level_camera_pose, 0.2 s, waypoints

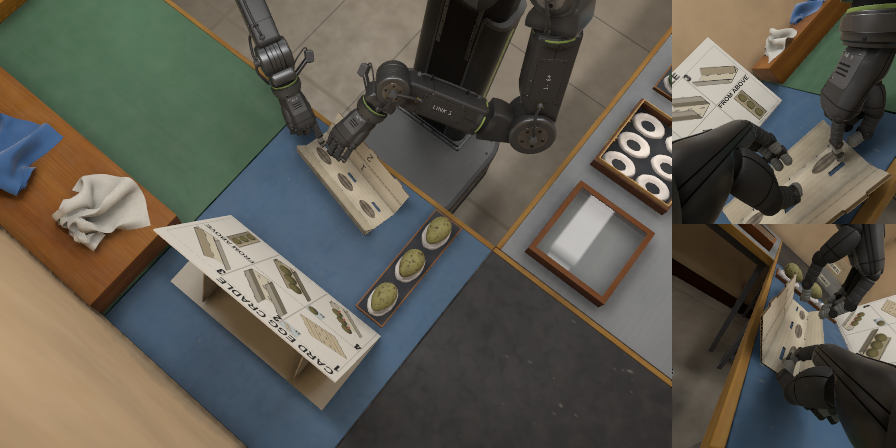R -60 1412 695, 2 100 -2, 49 -3 -87, 0, tips 28 66 79, 24 92 102, 5 34 54, -8 32 49, -18 31 46. L 24 1339 624, -5 100 -2, 81 5 59, 22, tips 13 -24 103, 17 -58 105, 3 -60 105, -10 -61 102, -23 -63 92. Base. Camera 1419, 1 95 31, 100 -1 0
R485853424502600498549497413000t500500500i500500500m500500500r500500500l500500500 L506835406495600498581505559022t500500500i500500500m500500500r500500500l500500500 B500500500

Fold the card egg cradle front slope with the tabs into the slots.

R485854424500600500549500413000i499493502m500499500 L513836409500600500580501560030t499506501i500497500m500499501
